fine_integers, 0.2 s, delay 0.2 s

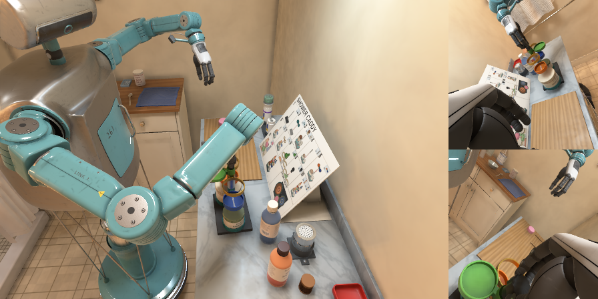R 480 -123 268, -1 0 -100, -7 100 0, 26, tips 16 26 124, 21 66 125, 4 67 125. L 403 299 322, 0 0 -100, -50 87 1, 37, tips 15 -21 125, 21 -73 126, 4 -73 126. Base. Camera 448 -692 787, 2 76 -65, 100 -5 -3
47962,-12267,26758,1143,-31318,-44,2575,1563,2586,12426,2082,6640,12532,391,6683,12525,40264,29896,32156,8102,-30326,-80,3721,1508,-2061,12461,2101,-7282,12613,368,-7284,12570,0,0,0

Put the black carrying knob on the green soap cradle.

47984,-12244,26685,-3359,-31182,79,1095,1566,4184,11976,2082,5588,12231,493,6181,12325,40282,29910,32174,8103,-30325,-80,3731,1525,-2016,12462,2097,-7287,12610,371,-7290,12567,-5,6,1
